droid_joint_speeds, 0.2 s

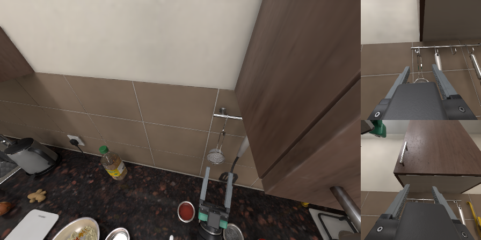R joints 13 -15 134 -44 30 66, 326 -190 484, 64 21 74, 34 -94 -3, 60. L joints -36 22 73 46 54 -64, 499 14 389, 78 15 61, 19 -98 1, 60. Torso joints 385. Base. Camera 276 39 772, 68 35 -64, 46 -89 0

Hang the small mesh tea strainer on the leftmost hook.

[0.00, 0.01, 0.00, 0.00, 0.00, 0.00, 0.25, -0.09, -0.10, 0.14, 0.05, 0.04, -0.11, 0.25, 0.000, 0.000, 0.000, 0.00]
